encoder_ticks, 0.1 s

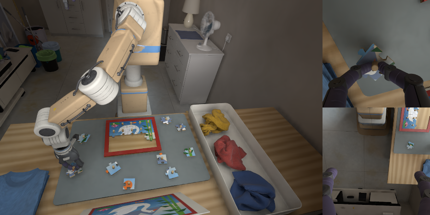R joints 164 -19 -132 72 7 83 147, 279 54 616, 0 0 -100, 0 100 0, 126, tips 0 -74 146, 0 74 147. L joints 44 63 -73 61 -58 -5 66, 304 563 78, 0 1 -100, -95 30 0, 7, tips 0 10 146, 0 -14 146. Torso joints 669. Base. Camera 60 970 805, -21 -71 -68, -98 19 10
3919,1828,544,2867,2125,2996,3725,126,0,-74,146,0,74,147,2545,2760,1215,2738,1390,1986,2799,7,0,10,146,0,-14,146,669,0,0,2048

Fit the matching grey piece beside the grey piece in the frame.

3919,1829,544,2867,2125,2996,3726,126,0,-74,146,0,74,147,2480,2824,1228,2890,1425,1950,2847,0,0,1,143,0,-1,141,669,0,0,2048
